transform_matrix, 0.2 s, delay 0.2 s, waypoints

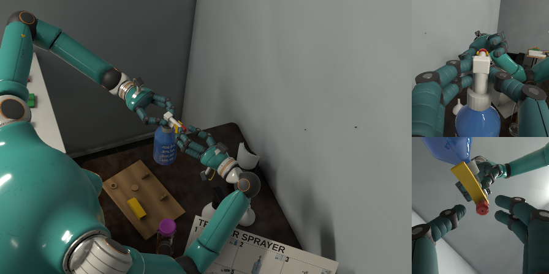R 465 -18 1068, -14 99 0, -89 -12 45, 39, tips 0 -28 146, 12 27 147, -12 27 147. L 453 59 1056, 19 -98 9, -98 -19 0, 13, tips 0 16 145, 12 -15 146, -12 -14 146. Base. Camera -138 -643 2300, 42 39 -82, 78 -62 11
right matrix: -0.444 -0.886 -0.136 0.465 -0.061 -0.121 0.991 -0.018 -0.894 0.448 0.000 1.068; gripper: 0.039; thumb: 0.000 -0.028 0.146; index: 0.012 0.027 0.147; middle: -0.012 0.027 0.147
left matrix: -0.013 -0.982 0.186 0.453 0.091 -0.186 -0.978 0.059 0.996 0.004 0.092 1.056; gripper: 0.013; thumb: 0.000 0.016 0.145; index: 0.012 -0.015 0.146; middle: -0.012 -0.014 0.146
base: 0.000 0.000 0.000

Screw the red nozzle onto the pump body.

right matrix: -0.448 -0.882 -0.145 0.465 -0.063 -0.131 0.989 -0.018 -0.892 0.453 0.003 1.068; gripper: 0.022; thumb: 0.000 -0.020 0.146; index: 0.012 0.019 0.147; middle: -0.012 0.019 0.147
left matrix: -0.013 -0.980 0.196 0.453 0.092 -0.197 -0.976 0.059 0.996 0.005 0.093 1.056; gripper: 0.000; thumb: 0.000 -0.012 0.131; index: 0.012 0.012 0.134; middle: -0.012 0.009 0.135
base: 0.000 0.000 -0.001
